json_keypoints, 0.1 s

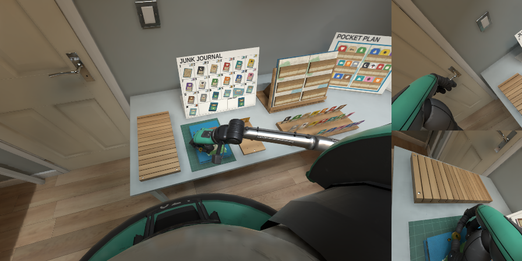R 343 -110 21, 0 0 -100, 66 75 0, 5, tips 17 33 106, 19 60 108, 6 45 63, -10 43 56, -22 42 51. L 407 274 507, 0 0 -100, -100 0 0, 96, tips 15 12 123, 21 -106 124, 4 -106 125, -13 -107 122, -28 -104 102. Base. Head -14 54. Camera 83 -18 579, 54 -14 -83, -25 -97 1
{"right": {"points": [343.6, -110.5, 141.2, 335.4, -119.6, 21.2, 351.6, -101.1, 21.3], "thumb": [17.3, 32.5, 106.4], "index": [19.2, 59.6, 108.0], "middle": [6.5, 44.7, 63.1], "ring": [-9.9, 42.9, 55.9], "little": [-22.0, 42.2, 50.9]}, "left": {"points": [406.8, 274.1, 626.9, 348.6, 274.1, 507.0, 464.6, 274.1, 506.8], "thumb": [15.1, 12.0, 123.1], "index": [21.1, -105.7, 124.2], "middle": [4.0, -106.2, 125.3], "ring": [-12.5, -106.9, 121.5], "little": [-28.1, -104.4, 102.2]}, "base": [0.0, 0.0, 0.000], "head": [-0.249, 0.947]}

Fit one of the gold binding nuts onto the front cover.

{"right": {"points": [343.4, -111.5, 137.9, 336.8, -118.8, 17.9, 349.9, -103.8, 18.0], "thumb": [17.1, 36.5, 104.4], "index": [20.1, 52.6, 104.1], "middle": [6.5, 44.8, 63.1], "ring": [-10.0, 43.1, 55.8], "little": [-21.6, 42.3, 51.0]}, "left": {"points": [406.7, 274.0, 626.9, 348.5, 274.1, 507.0, 464.5, 274.1, 506.8]}, "base": [-0.1, -0.1, 0.000]}
